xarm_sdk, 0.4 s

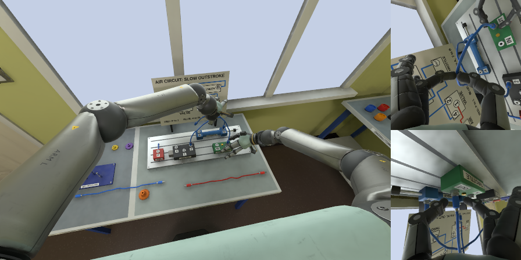R 600 -305 79, 46 58 -67, -77 64 4, 29, tips 0 -24 145, 23 102 130, 0 23 147, -23 98 133. L 665 -223 262, 49 -38 -79, -62 49 -62, 0, tips 0 11 129, 23 -82 143, 0 -7 131, -23 -82 143. Base. Camera 131 -17 847, 61 -11 -79, -18 -98 0
right.set_servo_cartesian([600.3, -304.6, 78.9, 176.6, 47.7, -132.5])
right.set_gripper_position(198)
right.move_thumb(0.0, -24.3, 144.9)
right.move_index(23.0, 102.1, 129.6)
right.move_middle(0.0, 22.8, 146.9)
right.move_ring(-23.0, 98.3, 132.9)
left.set_servo_cartesian([664.8, -223.0, 261.9, -142.0, 0.2, -128.1])
left.set_gripper_position(1)
left.move_thumb(0.0, 11.4, 129.2)
left.move_index(23.0, -82.0, 143.1)
left.move_middle(0.0, -6.5, 131.4)
left.move_ring(-23.0, -81.9, 143.3)
base.move(0.0, 0.0, 0.0)

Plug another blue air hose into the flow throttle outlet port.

right.set_servo_cartesian([585.2, -327.7, 90.2, 176.6, 47.8, -132.5])
right.move_thumb(0.0, -24.2, 145.0)
right.move_index(23.0, 102.6, 129.6)
right.move_middle(0.0, 22.6, 147.0)
right.move_ring(-23.0, 102.5, 128.8)
left.set_servo_cartesian([663.7, -226.9, 260.3, -142.0, 0.2, -128.1])
left.set_gripper_position(0)
left.move_thumb(0.0, 8.0, 127.1)
left.move_index(23.0, -81.9, 143.1)
left.move_middle(0.0, -0.1, 127.4)
left.move_ring(-23.0, -81.6, 143.5)
base.move(-0.1, -0.2, 0.0)
